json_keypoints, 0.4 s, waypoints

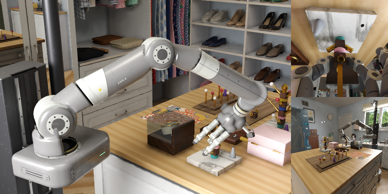R 407 540 107, -53 14 -84, -29 -96 2, 24, tips 0 -24 176, 30 94 176, 0 23 179, -30 95 176. Base. Camera 890 -870 823, -47 81 -34, 87 49 -2
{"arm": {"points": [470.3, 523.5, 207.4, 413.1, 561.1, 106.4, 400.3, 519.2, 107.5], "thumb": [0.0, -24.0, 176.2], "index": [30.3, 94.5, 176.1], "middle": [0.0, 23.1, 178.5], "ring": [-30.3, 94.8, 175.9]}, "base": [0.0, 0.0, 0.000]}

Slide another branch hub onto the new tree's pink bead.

{"arm": {"points": [470.2, 523.5, 206.6, 414.6, 566.7, 105.5, 398.6, 513.8, 106.8], "thumb": [0.0, -31.7, 176.3], "index": [30.3, 101.3, 172.7], "middle": [0.0, 29.7, 178.7], "ring": [-30.3, 101.9, 172.4]}}
